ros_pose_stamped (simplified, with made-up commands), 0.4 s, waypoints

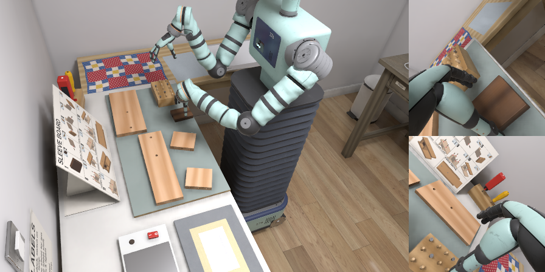R 431 -229 1111, 0 0 -100, 100 0 0, 81, tips 13 -10 103, 18 89 104, 3 89 105. L 392 -99 918, 0 0 -100, -5 100 0, 81, tips 13 11 103, 18 -89 104, 4 -90 106. Base. Camera 746 980 1867, -29 -65 -70, -93 36 5
right_pose: {position: {x: 0.4315, y: -0.2287, z: 1.1107}, orientation: {x: -0.707, y: -0.707, z: 0.000, w: 0.000}}
right_gripper: {position: 0.0806}
right_thumb: {thumb_x: 0.0126, thumb_y: -0.0103, thumb_z: 0.1033}
right_index: {index_x: 0.0178, index_y: 0.0890, index_z: 0.1043}
right_middle: {middle_x: 0.0034, middle_y: 0.0895, middle_z: 0.1053}
left_pose: {position: {x: 0.3922, y: -0.0995, z: 0.9180}, orientation: {x: -0.023, y: 1.000, z: 0.000, w: 0.001}}
left_gripper: {position: 0.0806}
left_thumb: {thumb_x: 0.0127, thumb_y: 0.0106, thumb_z: 0.1032}
left_index: {index_x: 0.0179, index_y: -0.0889, index_z: 0.1043}
left_middle: {middle_x: 0.0035, middle_y: -0.0899, middle_z: 0.1056}
base: {forward: 0.0000, left: 0.0000, turn_left: 0.000}

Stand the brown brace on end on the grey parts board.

right_pose: {position: {x: 0.4315, y: -0.2289, z: 1.1106}, orientation: {x: -0.707, y: -0.707, z: 0.001, w: 0.001}}
left_pose: {position: {x: 0.3910, y: -0.1009, z: 0.8809}, orientation: {x: -0.023, y: 1.000, z: -0.001, w: 0.001}}
left_thumb: {thumb_x: 0.0127, thumb_y: 0.0100, thumb_z: 0.1033}
left_index: {index_x: 0.0181, index_y: -0.0886, index_z: 0.1046}
left_middle: {middle_x: 0.0029, middle_y: -0.0900, middle_z: 0.1055}
base: {forward: 0.0001, left: 0.0000, turn_left: 0.000}
